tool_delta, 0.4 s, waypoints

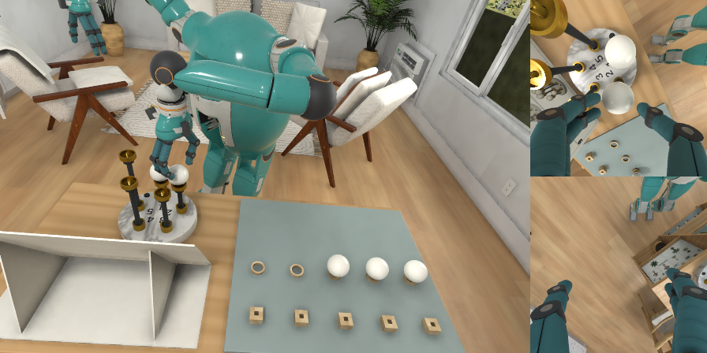R -525 321 1003, 0 100 0, 80 0 -61, 126, tips 0 -75 146, 12 74 147, -12 74 147. L -167 461 600, 0 100 0, 58 0 81, 50, tips 0 34 145, 12 -33 146, -12 -33 147. Base. Camera 646, 6 62 78, 100 -10 0

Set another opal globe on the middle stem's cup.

R500500500 L425518491500500468517t500509500i500491500m500491500
